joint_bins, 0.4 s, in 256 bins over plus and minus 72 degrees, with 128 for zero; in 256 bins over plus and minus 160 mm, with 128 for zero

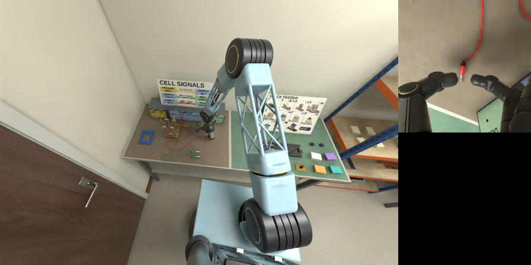R joints -18 57 10 108 -42 17 26, 624 255 45, 7 -3 -100, 79 62 4, 22, tips 0 -24 158, 30 125 157, 0 21 160, -30 123 158. Torso joints 730. Camera 9 215 1008, 54 9 -84, 17 -98 0

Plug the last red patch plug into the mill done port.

128 129 128 128 128 128 128 38 128 128 128 128 128 128 128 128 128 128 128 128 128
